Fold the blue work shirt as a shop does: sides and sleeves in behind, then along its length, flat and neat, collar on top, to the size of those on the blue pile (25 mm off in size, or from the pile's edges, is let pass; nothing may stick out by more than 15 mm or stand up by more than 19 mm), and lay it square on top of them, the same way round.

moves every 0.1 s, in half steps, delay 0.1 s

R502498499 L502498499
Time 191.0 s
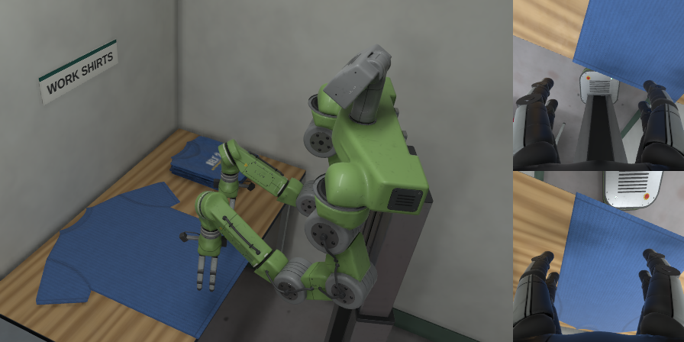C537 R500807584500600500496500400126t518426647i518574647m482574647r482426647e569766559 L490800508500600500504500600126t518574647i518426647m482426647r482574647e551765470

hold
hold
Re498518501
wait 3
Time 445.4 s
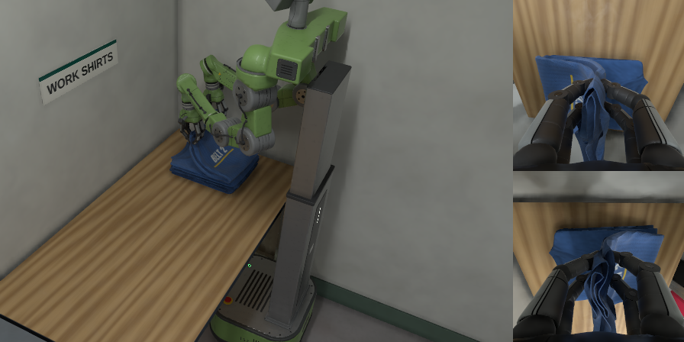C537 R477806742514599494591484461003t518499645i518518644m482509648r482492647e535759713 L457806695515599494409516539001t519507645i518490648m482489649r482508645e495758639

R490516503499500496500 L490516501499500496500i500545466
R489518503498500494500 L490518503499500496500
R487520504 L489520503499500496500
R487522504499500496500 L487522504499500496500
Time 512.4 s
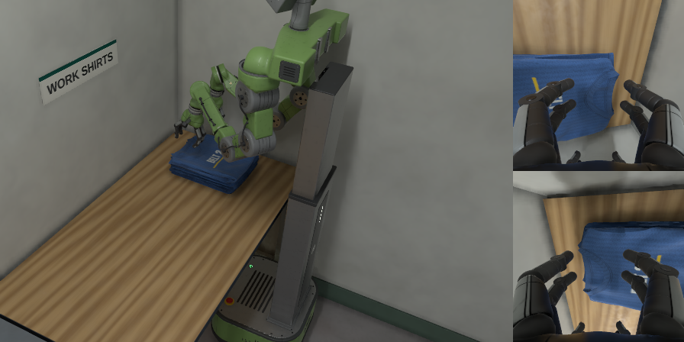C537 R468810741481598508590521462072t518456646i518544646m482545646r482456646e546777707 L451810700480598508410479538072t518544646i518457646m482456647r482544647e504771633

B470500500
B459501500
B450501499
B443501499
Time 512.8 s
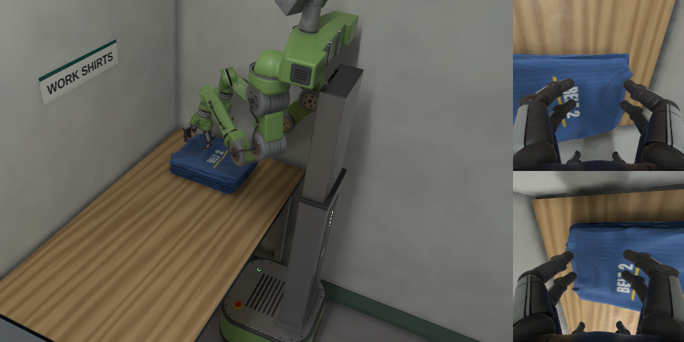C537 R484809734481598508590521462072t518456646i518544646m482545646r482456646e563777700 L467810693480598508410479538072t518544646i518457646m482456647r482544647e520772626

B439500500
B438500500
B439501500
B441501499
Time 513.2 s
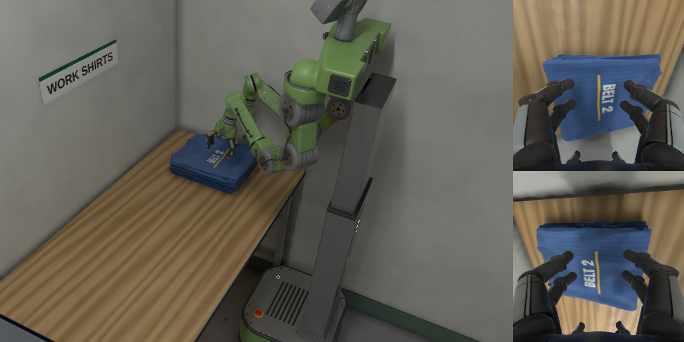C537 R510809724481598508590521462072t518456646i518544646m482545646r482456646e587777689 L492809682480598508410479538072t518544646i518457646m482456647r482544647e545771615

B446501499
B454500500
B464500500
B475500500
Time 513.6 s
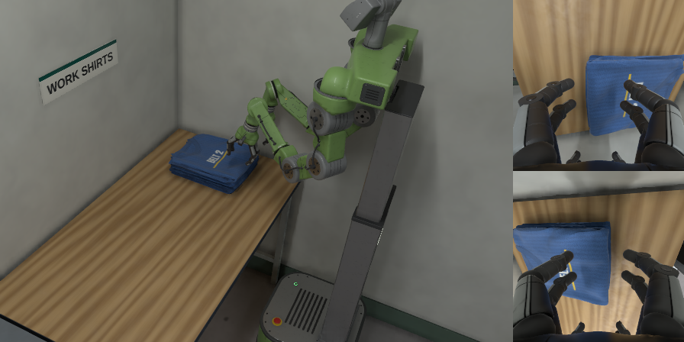C537 R530809715480598508590521462072t518456646i518544646m482545646r482456646e606777681 L512809673480598508410478538072t518544646i518457646m482456647r482544647e564771607

B488500500
hold
hold
hold
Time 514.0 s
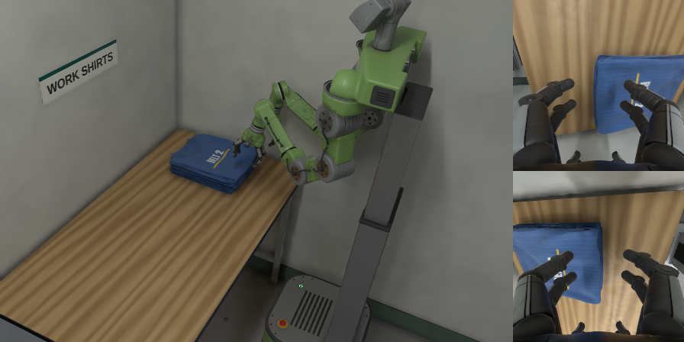C537 R531810714481598508590521462072t518456646i518544646m482545646r482456646e609777680 L514810673480598508410479538072t518544646i518457646m482456647r482544647e566771606

hold
hold
hold
hold
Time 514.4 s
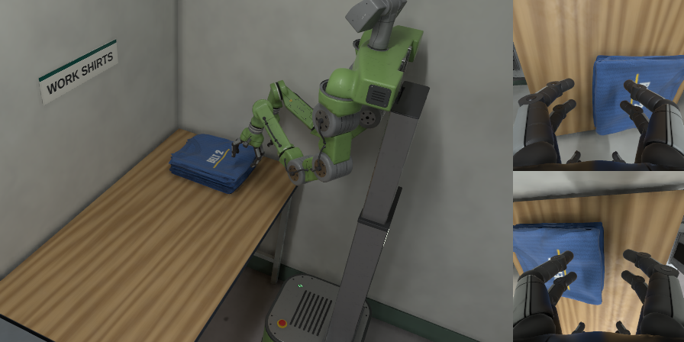C537 R532809714481598508590521462072t518456646i518544646m482545646r482456646e609777680 L514809673480598508410479538072t518544646i518457646m482456647r482544647e567771606

hold
hold
hold
R499500498 L499500498
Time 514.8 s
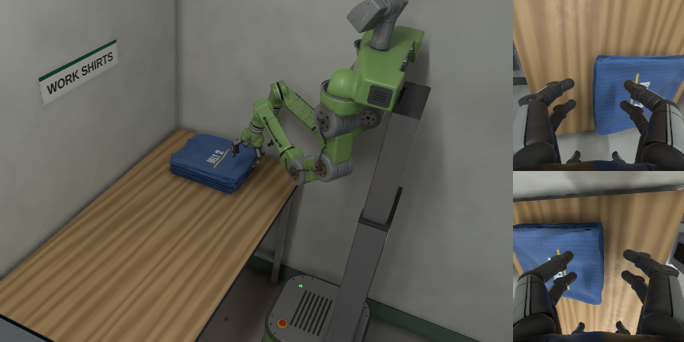C537 R531810714481598508590521462072t518456646i518544646m482545646r482456646e609777680 L514810673480598508410479538072t518544646i518457646m482456647r482544647e566771606

R498500499500500500500 L498500501500500500500
R492502502499500498500 L490502503499500498500
R485504507499500496500 L485504505499500496500
R480508508498500494500 L479506506498500494500
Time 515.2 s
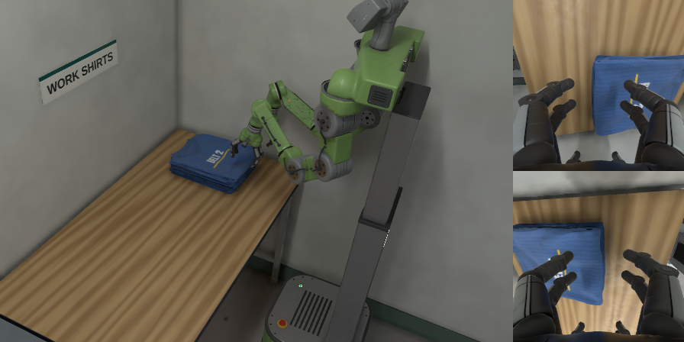C537 R529810715482598508590519461072t518456646i518544646m482545646r482456646e606776681 L512810674482598507410480538072t518544646i518457646m482456647r482544647e564771608

R475510507498500494500 L473508508498500494500
R473512508498500494500 L472512511498500494500
R472514511496500495500 L472514511498500494500
R470516511496500495500 L472514511498500494500
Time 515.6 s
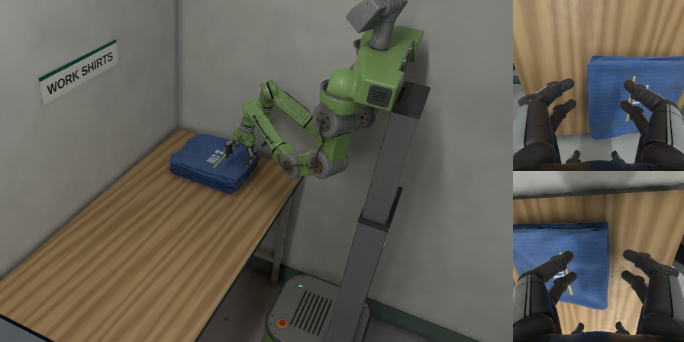C537 R523814718487599505591514461072t518456646i518544646m482545646r482456646e598775684 L505813676487599505409486538072t518544646i518457646m482456647r482544647e559769613

R470518511498500494500 L471518509498500494500
R470520511498500492500 L469522509498500492500
R468522512498500492500 L469522509498500492500
R466524512498500492500 L470524511498500492500
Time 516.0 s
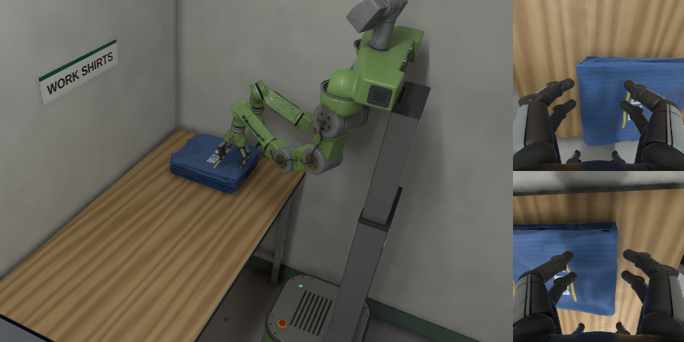C537 R516819721494600503592507461072t518456646i518544646m482545646r482456646e589773688 L499818679493600503408492539072t518544646i518457646m482456647r482544647e552766618

R468524512496498495500 L472526511498500492500
R470524511497500497500 L473526508498500494500
R472526511499500496500 L475528507499500496500
R479526506499500496500 L483528505499500496500
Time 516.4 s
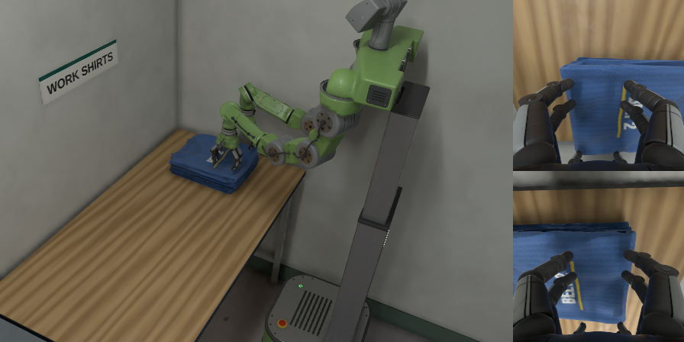C537 R509825724499600500592501461072t518456646i518544646m482545646r482456646e580770692 L492825681498600500408499539072t518544646i518457646m482456647r482544647e545762623

R489526503499500498500 L490528501
R496524501500500500500 L498526499502500499500
R501524498 L501524498
R503520497 L501520498
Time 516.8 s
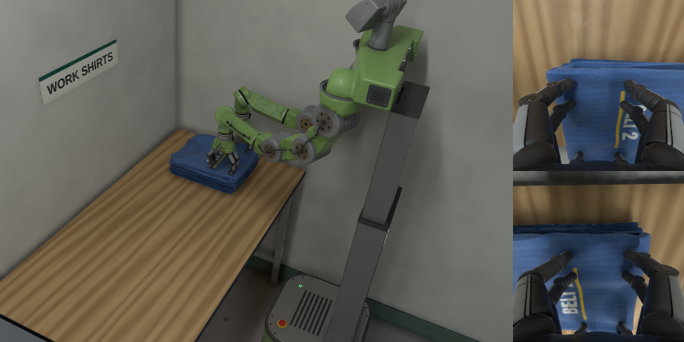C537 R507831724500600500592500461072t518456646i518544646m482545646r482456646e578770693 L491831682500600500408500539072t518544646i518457646m482456647r482544647e543762625

R503518497 L501518498
R501514498 L501514498500500500500
R502510499 L501508498i500499500
L501504498
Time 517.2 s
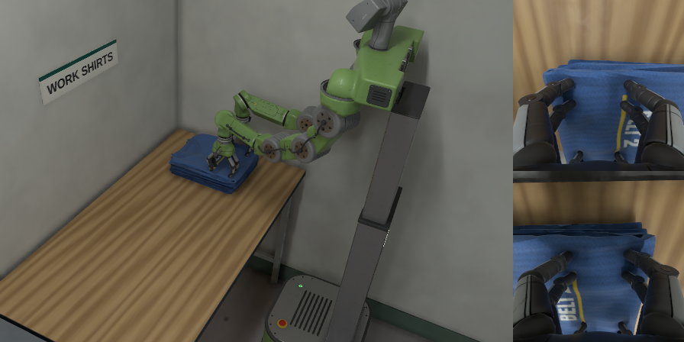C537 R507834724500600500592500461072t518456646i518544646m482544646r482456646e578770693 L491834682500600500408500539072t518544646i518456646m482456647r482544647e543762625

R501500498
Li500499501
hold
Rr500499501
hold
R502500499 L501502498
R502502499 L501504498m500500499
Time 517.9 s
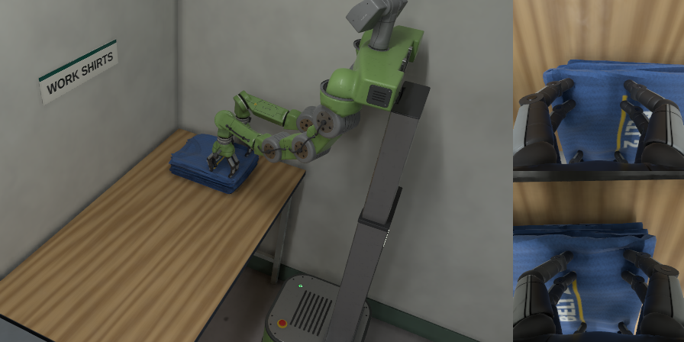C537 R507835724500600500592500461072t518456646i518544646m482544646r482456647e578770693 L491835682500600500408500539073t518544646i518456647m482456647r482544647e543762625

Rr500499500
Ri500501501 L501502498
R501502498 L501504498
Li500499500m500501501
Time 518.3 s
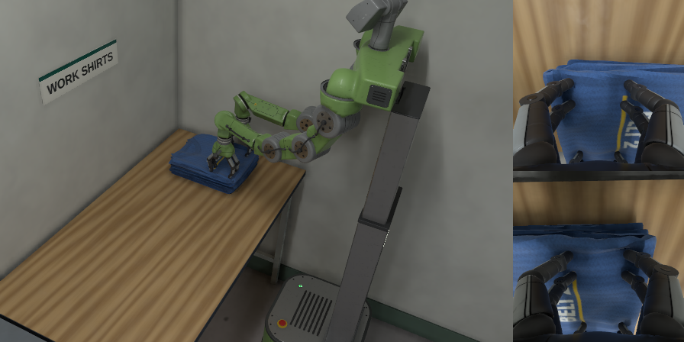C537 R507835724500600500592500461073t518456646i518544647m482544646r482456647e578770693 L491835682500600500408500539073t518544646i518456647m482455646r482544647e543762625

Rr500498500 L503504497
R504502499
R504502501 L503502495i500499499
R506500500i500501500 L505504494
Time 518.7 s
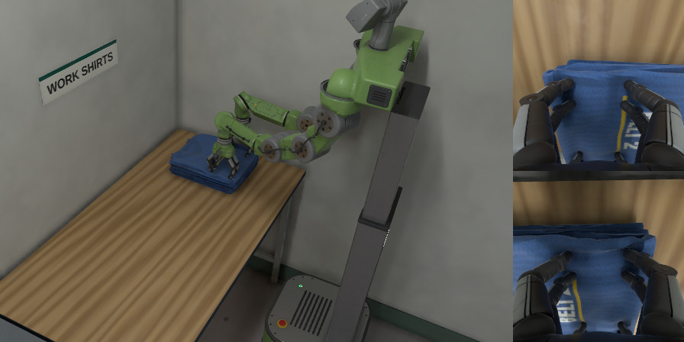C537 R507835724500600500592500461072t518456646i518544647m482544646r482456647e578770693 L491836682500600500408500539072t518544646i518456647m482456647r482544647e543762625

R507502502 L505504494
R509504503 L507504494
R509504503m500501501 L506504492r500501499
R509502502 L506506492m500499500
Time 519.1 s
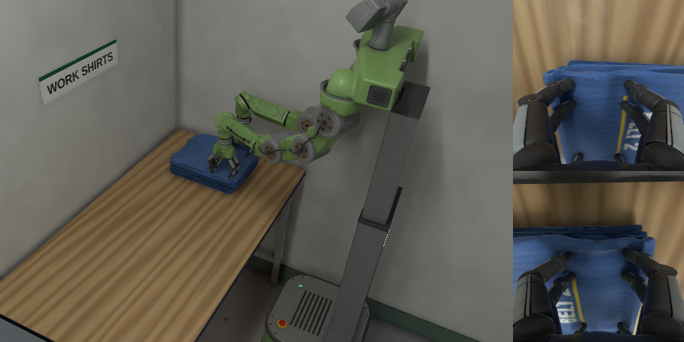C537 R508835725500600500592500461072t518456646i518544647m482544647r482455647e579771693 L491836681500600500408500539072t518545646i518457646m482457647r482545647e543763625

R509504502t500499500i500502499 L506506492i500498501
R509504503 L506504492
R509504503m500502500 L506506492t500499501i500497501r500499501
R509504502r500501500 Lm500498500
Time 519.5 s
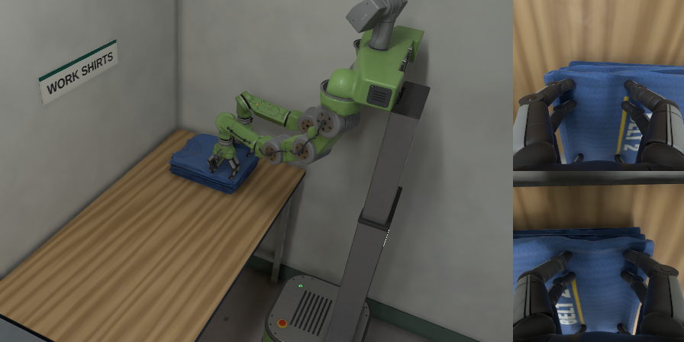C537 R509836726500600500592500461073t518455646i518544646m482543647r482454647e580771693 L492836681500600500408500539072t518545647i518457646m482457647r482545646e544764624

R506504500 L506506492
Lm500497501
Rm500502499 Li500496500m500497500r500498500
Rm500503499r500502499 Lt500498499
Rt500501501i500502501 Lm500497500
Li500495500
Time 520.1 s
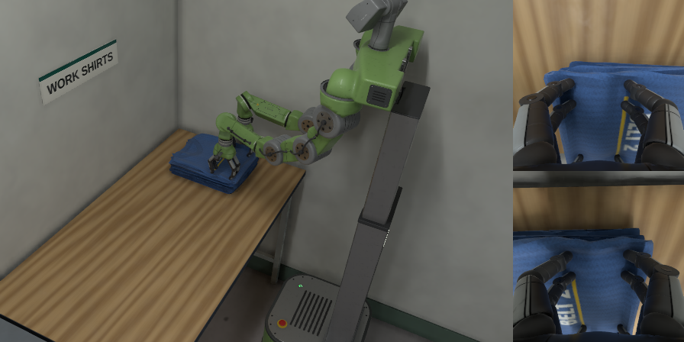C537 R510836726499600500592500461073t518455647i518544646m482544646r482455646e580771693 L492836681500600500408500539071t518544646i518456646m482456647r482544646e544764624

Rr500502500
hold
Rr500502501 Lt501500500
Ri500502500
Rt500500499m500501501 Li500496501
hold
R504502499 L505504494m500497500r500499501
R504496499 L505500494
R506490498 L505494494
R504484499i500502500 L505486494t499500501i500496500r500499500
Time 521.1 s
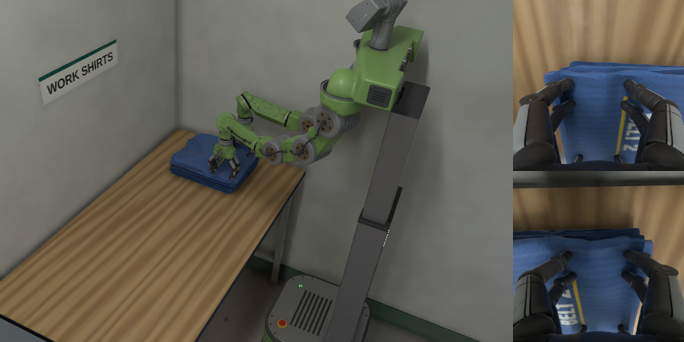C537 R510835726500600500592500461073t518456646i518544647m482545647r482456647e580771693 L492836680500600500408500539073t519544646i518455647m482455647r482544647e544764624

R502476499 L503478497
R502470499i500501500r500499500 L501470498m500501500
R503466497i500499500m500499499 L503468497m500501500
R501462498502500501500 L503464497501500504500t500496499i500505499m500506500r500495499
